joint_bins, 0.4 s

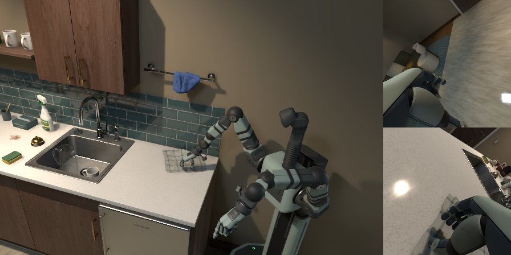R joints 158 17 -51 126 -22 7 -21, 382 -477 944, 0 0 -100, 91 -42 0, 34, tips 13 16 104, 17 62 105, 3 63 105, -11 63 102. L joints 155 12 23 72 35 -42 -25, 601 212 1193, 0 0 -100, -100 0 0, 61, tips 13 11 103, 13 -89 104, 6 -37 62, -8 -33 56. Torso joints 684. Camera 1137 791 2086, -45 -74 -50, -87 48 7

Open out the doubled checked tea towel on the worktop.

119 136 132 128 128 140 126 108 128 128 128 128 128 128 128 128 128 128 128 128 128 128 128 129 128 128 128 192 128 128 128 128 128 128 128 128 128 128 128 128 128
